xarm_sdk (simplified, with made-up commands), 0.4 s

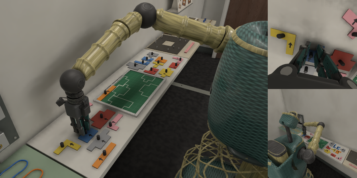R 669 339 30, 0 0 -100, -12 -99 0, 24. Camera 242 836 657, 30 -76 -57, -93 -37 1
arm.set_servo_cartesian([669.2, 339.4, 30.3, 179.7, 0.1, -6.9])
arm.set_gripper_position(180)

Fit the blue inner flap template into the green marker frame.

arm.set_servo_cartesian([668.8, 338.9, 27.8, 180.0, -0.3, -7.0])
arm.set_gripper_position(51)
